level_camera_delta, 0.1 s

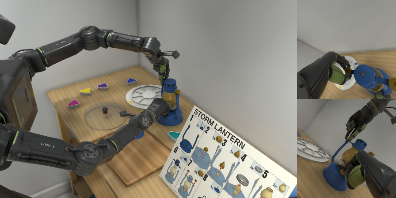R 47 802 1187, 38 72 59, 39 -70 60, 0, tips 21 44 81, 17 48 124, 6 44 74, -10 40 66, -22 38 60. L 52 688 1282, 0 100 0, -37 0 -93, 15, tips 16 -32 124, 25 -62 126, 6 -61 125, -10 -41 57, -22 -41 51. Base. Camera 870, -1 53 85, 100 2 0

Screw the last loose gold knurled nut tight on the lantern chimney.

R502516497497501501500t500500500i502488495r500499500l500501500 L502499501500509500486t502470487i497517494m500513494r500500500l500500500 B500500500
